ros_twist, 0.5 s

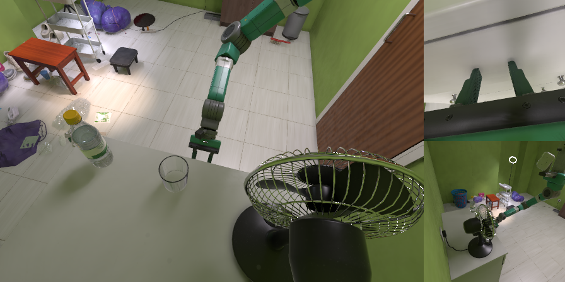R 521 -249 84, 78 1 -63, 1 -100 0, 45. Base. Camera 850 -187 774, -56 -6 -83, -23 97 9

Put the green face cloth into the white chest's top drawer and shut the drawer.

twist: {linear: {x: 0.028, y: -0.001, z: -0.001}, angular: {x: 0.00, y: 0.00, z: 0.00}}
gripper: {position: 0.045}
cmd_vel: {linear: {x: 0.000, y: 0.000}, angular: {z: 0.000}}
